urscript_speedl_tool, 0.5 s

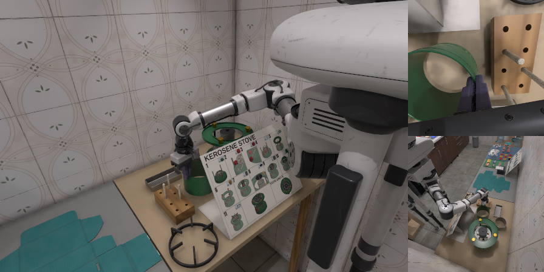R -96 566 757, -1 100 0, -68 -1 -73, 3. Base. Camera 671, -2 45 89, 100 5 0

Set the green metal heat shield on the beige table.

speedl(in_tool([-0.002, 0.001, 0.026, 0.01, 0.00, 0.00]), a=5)
rq_move(254)
set_base([0.000, 0.000, 0.000])
